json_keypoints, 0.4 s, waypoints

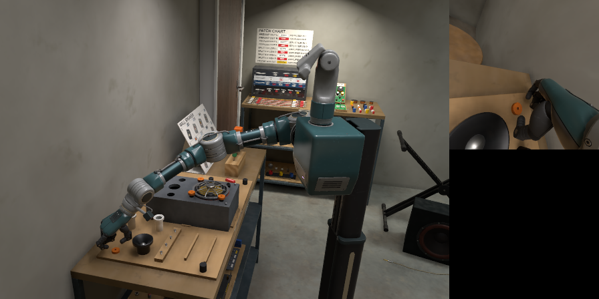R 746 11 33, 9 -14 -99, 85 53 0, 25, tips 17 19 107, 16 74 108, 7 44 74, -10 40 66, -21 40 59. Base. Camera 469 1100 836, -9 -92 -37, -100 8 2
{"arm": {"points": [735.4, 27.7, 151.1, 727.1, -1.1, 32.8, 764.9, 22.4, 32.9], "thumb": [16.6, 19.2, 106.7], "index": [16.4, 73.8, 107.5], "middle": [6.6, 43.7, 74.0], "ring": [-10.0, 40.2, 66.2], "little": [-21.2, 39.6, 59.4]}, "base": [0.0, 0.0, 0.000]}

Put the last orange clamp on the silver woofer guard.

{"arm": {"points": [734.3, 27.3, 126.2, 726.4, -1.8, 7.9, 764.3, 21.8, 8.0], "thumb": [16.5, 19.5, 106.8], "index": [16.5, 72.7, 107.9], "middle": [6.6, 43.8, 73.7], "ring": [-10.0, 40.0, 65.8], "little": [-21.7, 39.6, 58.9]}, "base": [0.0, 0.1, 0.000]}
